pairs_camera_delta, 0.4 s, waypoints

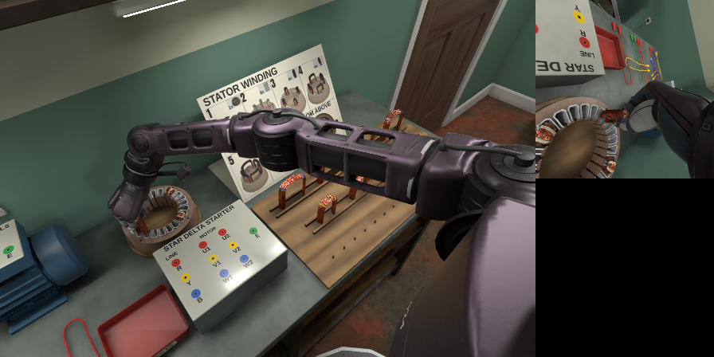R -291 93 686, -24 50 84, -35 76 -55, 0, tips 13 30 105, 14 47 106, 5 37 57, -9 35 51, -18 34 46. Base. Camera 674, -4 -67 -74

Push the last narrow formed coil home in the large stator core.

position x=+1 y=+3 z=+3 rotation rx=+0.5 ry=-0.2 rz=-0.5 thumb thumb_x=+0 thumb_y=+7 thumb_z=-2 index index_x=+1 index_y=-5 index_z=-2 middle middle_x=+0 middle_y=+0 middle_z=+0 ring ring_x=+0 ring_y=+0 ring_z=+0 little little_x=+0 little_y=+0 little_z=+0 | base forward=+0 left=+0 turn_left=+0.0
